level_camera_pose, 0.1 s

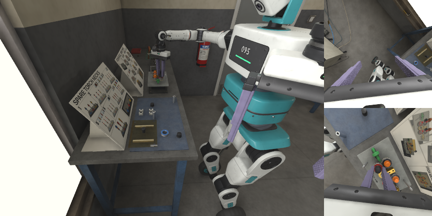R -7 426 1006, 0 100 0, -82 0 58, 29. L 205 219 173, 0 100 0, -84 0 55, 128. Base. Camera 542, 0 59 81, 100 -1 0
R498607502500600500418500558029 L551555293500600500416500555128 B500500500

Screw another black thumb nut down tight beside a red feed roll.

R498606502500600500401500515029 L551555293500600500417500555128
